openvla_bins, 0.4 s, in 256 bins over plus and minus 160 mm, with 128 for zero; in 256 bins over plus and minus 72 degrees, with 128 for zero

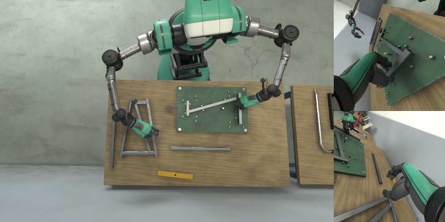R -80 110 1028, 37 32 88, 80 38 -47, 40, tips 15 19 124, 24 74 125, 6 74 125, -10 40 66, -21 39 59. L 466 -22 1145, -7 54 84, 100 6 5, 14, tips 15 -32 124, 24 -61 125, 5 -61 125, -10 -43 56, -22 -41 51. Base. Camera 1200, 0 -12 -99

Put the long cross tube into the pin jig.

128 128 128 128 128 128 107 128 128 128 128 128 128 128 128 128 128 128 128 128 128 128 129 129 139 128 128 128 0 128 128 128 128 128 128 128 128 128 128 128 128 128 128 128 128 128 128
